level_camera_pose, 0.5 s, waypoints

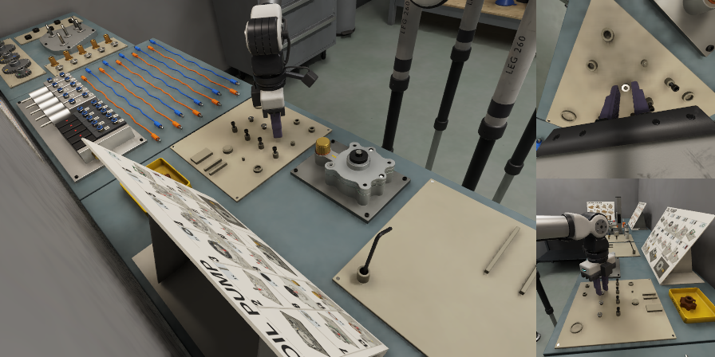R -42 505 662, 0 100 0, 2 0 -100, 21. Base. Camera 527, -9 71 70, 99 13 0
R490626416500600500502500400021 B500500500

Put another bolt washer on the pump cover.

R490627415
